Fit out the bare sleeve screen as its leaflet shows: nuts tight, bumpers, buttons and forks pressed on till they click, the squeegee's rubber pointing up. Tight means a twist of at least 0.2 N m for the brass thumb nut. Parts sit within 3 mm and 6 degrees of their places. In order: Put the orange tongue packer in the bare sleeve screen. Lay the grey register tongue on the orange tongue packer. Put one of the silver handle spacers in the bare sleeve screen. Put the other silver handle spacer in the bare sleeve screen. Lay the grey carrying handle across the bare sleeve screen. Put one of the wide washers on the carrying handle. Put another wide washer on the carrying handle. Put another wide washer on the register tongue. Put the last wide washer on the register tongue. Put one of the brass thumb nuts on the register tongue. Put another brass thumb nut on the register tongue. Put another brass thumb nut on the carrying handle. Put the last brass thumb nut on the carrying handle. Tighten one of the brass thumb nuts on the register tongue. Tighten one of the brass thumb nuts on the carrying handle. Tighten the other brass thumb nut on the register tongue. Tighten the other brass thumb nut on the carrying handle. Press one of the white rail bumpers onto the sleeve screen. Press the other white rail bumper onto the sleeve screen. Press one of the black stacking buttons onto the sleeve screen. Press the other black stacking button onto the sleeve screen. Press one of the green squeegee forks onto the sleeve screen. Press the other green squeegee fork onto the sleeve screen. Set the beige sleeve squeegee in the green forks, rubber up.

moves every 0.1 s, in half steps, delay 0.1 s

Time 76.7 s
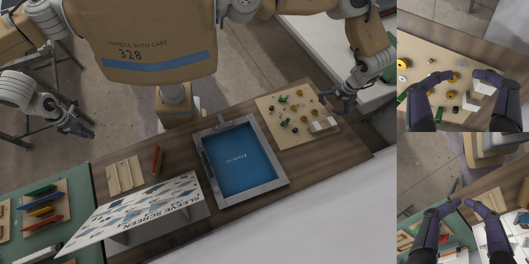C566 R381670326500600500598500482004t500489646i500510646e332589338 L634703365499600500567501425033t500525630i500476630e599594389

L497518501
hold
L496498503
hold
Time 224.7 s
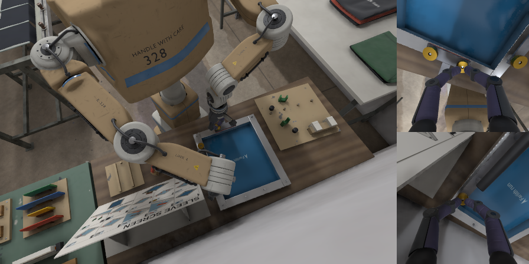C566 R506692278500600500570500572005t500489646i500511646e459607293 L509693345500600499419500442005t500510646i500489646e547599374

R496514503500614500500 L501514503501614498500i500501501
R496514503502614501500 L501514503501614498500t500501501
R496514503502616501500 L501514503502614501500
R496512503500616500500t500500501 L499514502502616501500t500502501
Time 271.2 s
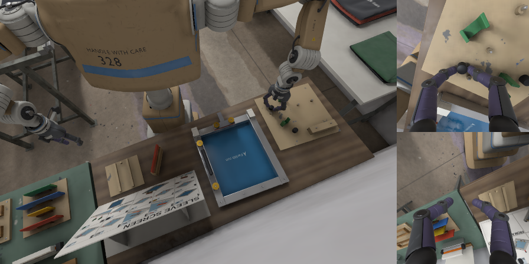C566 R367670320500600500599500488037t500473646i500526646e318588330 L574704372500600500577500436017t500516646i500482647e581591407

L497468501i500520492
L493450496t500489496i500517494
L486440484t500490497i500515495
L475442462502498501500t500489496i500517494
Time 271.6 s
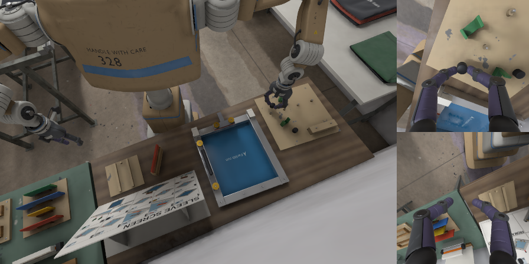C566 R367670320500600500599500488037t500473646i500526646e318588330 L573695370500600500577500436016t500515646i500483646e580588411

L459456436t500487495i500518493
L449472417500498500500t500487494i500519492
L443486410500496500500
L441494410500494500500t500491496i500514495
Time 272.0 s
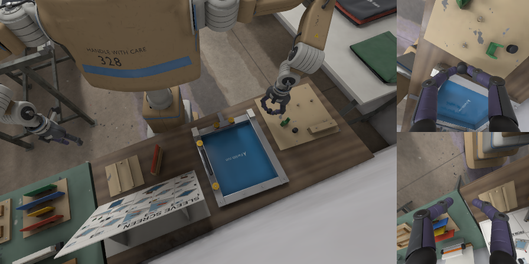C566 R367670320500600500599500488037t500473646i500526646e318588330 L564689354500600500578500438016t500515646i500483646e584590395

L441496410t500492497i500512496
L443496414500496500500t500494498i500510497
L443496414500494500500i500509497
L443498414500494500500
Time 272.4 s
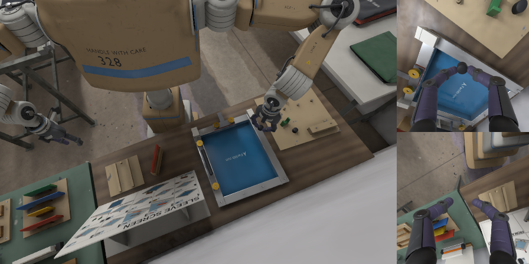C566 R367670320500600500599500488037t500473646i500526646e318588330 L551689334500600500581500441017t500516646i500483647e582595369

L444498412500496500500
L444496412500496500500
L442496411497494501500
L443496414497494501500
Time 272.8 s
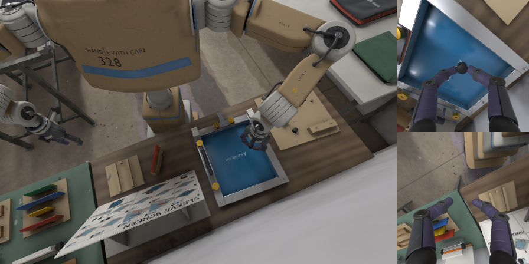C566 R367670320500600500599500488037t500473646i500526646e318588330 L540689317500600501582501443017t500516646i500482647e576597352

L443496414498496499500i500510496
L444496412498496499500i500509497
L442498411498494499500i500510496
L443498414t500492497i500512496
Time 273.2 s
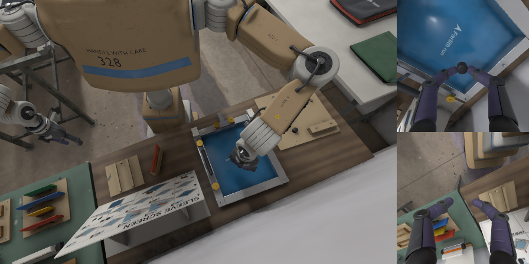C566 R367670320500600500599500488037t500473646i500526646e318588330 L528689297500600501585501447017t500516646i500483646e563599334

L442498411498496499500t500490496i500514495
L446498413t500489495i500516494
L449502417498496499500t500488495i500518493
L456510429t500487494i500519492
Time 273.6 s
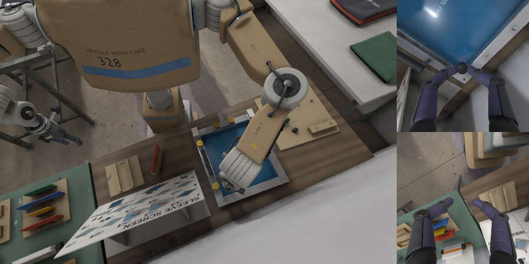C566 R367670320500600500599500488037t500473646i500526646e318588331 L514690276500600501587501450016t500515646i500483646e538600318

L467518447497498501500
L481522467
L495522488t500487495
L502516501t500489496i500517494
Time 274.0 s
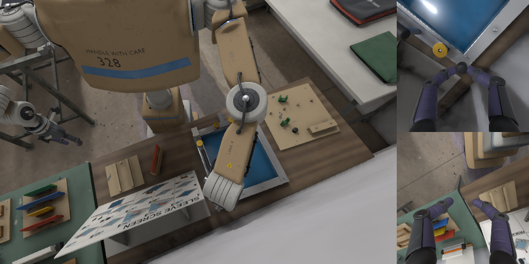C566 R366670320500600500599500488037t500473646i500526646e318588331 L509694267499600501587501451016t500515646i500483646e523603314

L504508505t500491497i500515495
Lt500494498i500509497
Lt500494498
hold
hold
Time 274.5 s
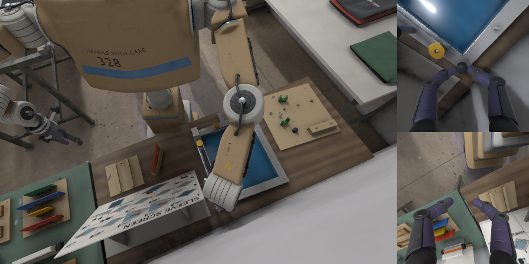C566 R366670320500600500599500488037t500473646i500526646e318588331 L509696267500600500587501451017t500516646i500483646e523604314

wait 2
L503498504
L504502502498500499500
L504506502
L504508505
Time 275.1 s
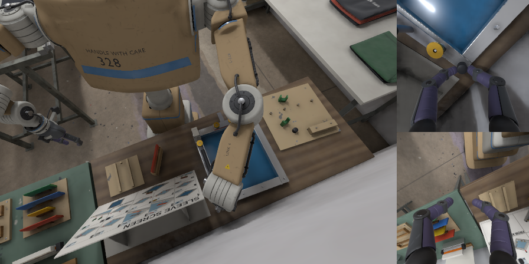C566 R366670320500600500599500488037t500473646i500526646e318588331 L510697266500600500587500451017t500516646i500483646e522604314

L502508505
L502508505
L502508505
L502508505
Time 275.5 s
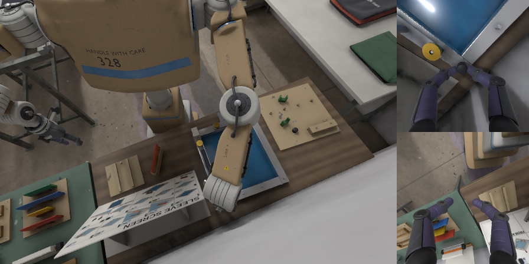C566 R366670320500600500599500488037t500473646i500526646e318588331 L510699266500600500587500451017t500516646i500482646e520606314

L502508505
L502506505t500492497i500511496
Lt500492497i500513496
L502500505t500490496i500515495
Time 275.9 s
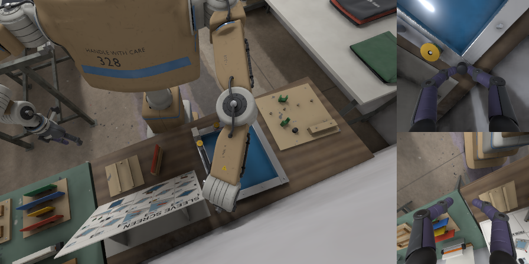C566 R366670320500600500599500488037t500473646i500526646e318588331 L510700266500600500587500451016t500515646i500482646e519607314

L502498505t500489496i500517494
L502494505t500488495i500519493
L503490508t500487495
Lt500489496i500517494
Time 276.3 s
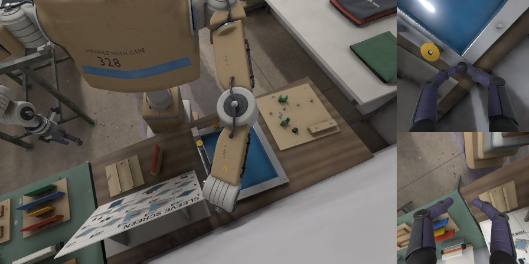C566 R366670320500600500599500488037t500473646i500526646e318588331 L510699266500600500587500451016t500515646i500483646e519606314

L502494505t500490497i500515495
Lt500489496i500517494
Lt500488495i500519493
Lt500492496i500513495
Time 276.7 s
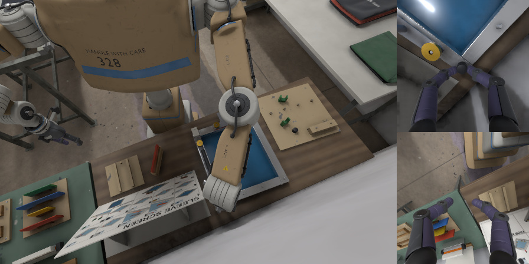C566 R366670320500600500599500488037t500473646i500526646e318588331 L510699266500600500587500451017t500516646i500482647e520606314

Lt500497499i500505499
L502496505t500501500i500499500
Lt500503500i500497500
L502494505t500505500i500495500
L503482506t500512499i500489499
L506470510t500510500i500492500
L523468525500498500500i500495500
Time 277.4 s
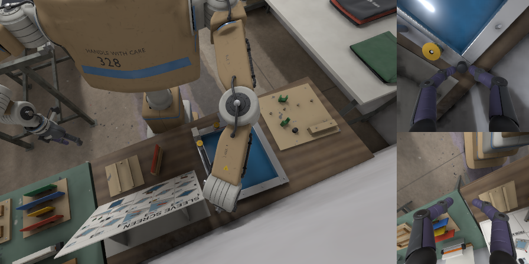C566 R366670320500600500599500488037t500473646i500526646e318588331 L510697266500600500587500451033t500524646i500475647e523604314

L545470544500496500500t500501500
L563478560500494500500i500501500
L575488568502490501500
L578494572504488502500
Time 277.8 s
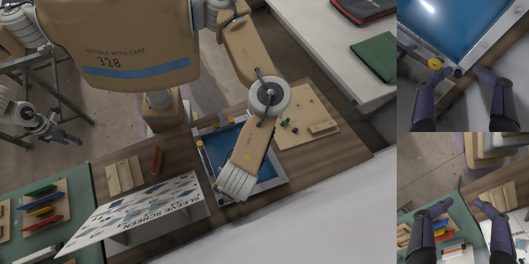C566 R366670320500600500599500488037t500473646i500526646e318588331 L518692274501600499588499453039t500528646i500472647e539602319

L578498572502488501500
L579498573502488501500
L579498573501486503500
L579498573502486501500
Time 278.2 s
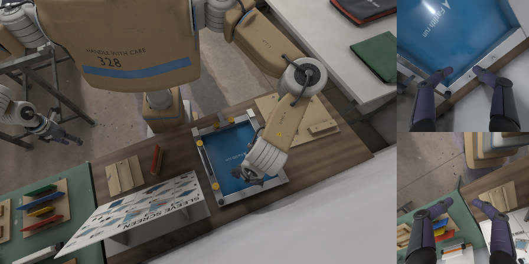C566 R367670320500600500599500488037t500473646i500526646e318588331 L535692288501600500592499461038t500527646i500473647e559601331

L576498571502486501500
L578498572502484501500
L578498572500484500500
L576498571500486500500
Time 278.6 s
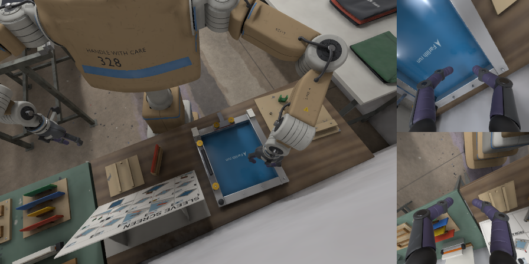C566 R367670320500600500599500488037t500473646i500526646e318588331 L554692306500600500596500473038t500527646i500473647e576600352

L578496572502486501500
L577498569502486501500
L577498569500486500500
L576498571501488498500
